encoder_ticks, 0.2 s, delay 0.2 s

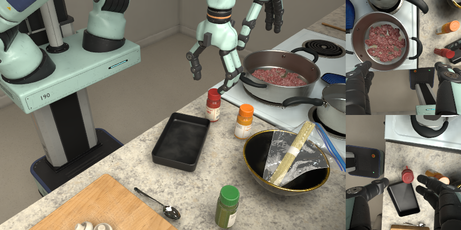R joints -37 61 -7 52 -40 95 3, 647 125 140, -1 -1 -100, 100 7 -1, 69, tips 0 -48 176, 15 44 178, -15 44 178. L joints -8 32 -14 69 -41 93 61, 659 331 217, 0 0 -100, 0 -100 0, 152, tips 0 92 177, 15 -91 178, -15 -91 178. Torso joints 530. Camera 1070 -474 597, -54 56 -63, 72 69 1
1627,2740,1965,2637,1598,3134,2081,69,0,-48,176,15,44,178,-15,44,178,1961,2414,1891,2836,1581,3112,2736,152,0,92,177,15,-91,178,-15,-91,178,530

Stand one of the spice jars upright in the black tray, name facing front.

1626,2760,1959,2616,1610,3127,2129,78,0,-51,176,15,50,178,-15,50,178,1961,2415,1891,2834,1581,3113,2735,152,0,92,177,15,-91,178,-15,-91,178,530
